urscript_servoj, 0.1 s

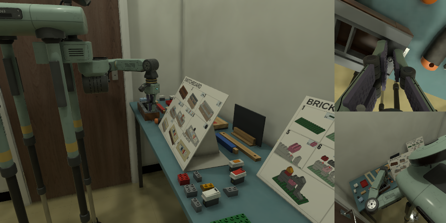R joints -90 95 81 140 80 92 103, 517 101 827, 0 0 -100, 43 -90 0, 8. Torso joints 601. Base. Camera 255 -994 1184, 29 90 -32, 95 -31 -1
servoj([-1.5689, 1.6587, 1.4175, 2.4465, 1.4004, 1.5992, 1.8047])
rq_move(238)
set_torso([0.601])
set_base([0.000, 0.000, 0.0000])

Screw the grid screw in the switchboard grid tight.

servoj([-1.5732, 1.6667, 1.4207, 2.4469, 1.3974, 1.5918, 1.7195])
rq_move(206)
